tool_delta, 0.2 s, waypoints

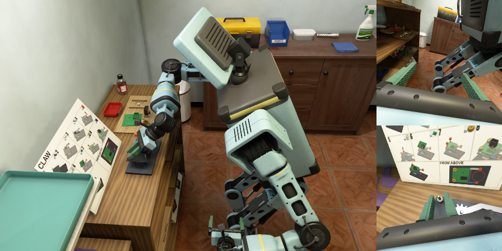R -287 892 911, -76 60 -24, -30 0 95, 23. L 111 1086 701, 11 27 96, 99 -1 -11, 110. Base. Camera 1839, -3 63 77, 100 4 0

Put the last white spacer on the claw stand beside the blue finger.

R497508431500500500500 L500500500500500501500 B501500500
